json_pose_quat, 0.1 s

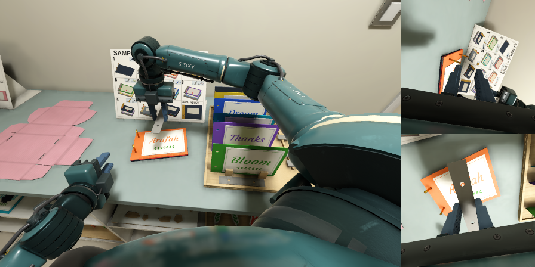R 534 -193 141, 0 1 -100, -63 -78 -1, 27. L 474 7 111, 82 -45 -34, 30 -16 94, 26. Base. Head -36 44. Camera 96 -48 486, 58 -42 -70, -59 -81 0
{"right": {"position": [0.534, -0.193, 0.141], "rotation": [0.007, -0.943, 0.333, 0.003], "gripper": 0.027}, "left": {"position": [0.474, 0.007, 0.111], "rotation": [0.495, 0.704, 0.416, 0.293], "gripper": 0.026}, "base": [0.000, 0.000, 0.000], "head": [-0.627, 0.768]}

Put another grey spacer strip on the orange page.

{"right": {"position": [0.555, -0.155, 0.106], "rotation": [0.007, -0.956, 0.292, 0.003], "gripper": 0.017}}
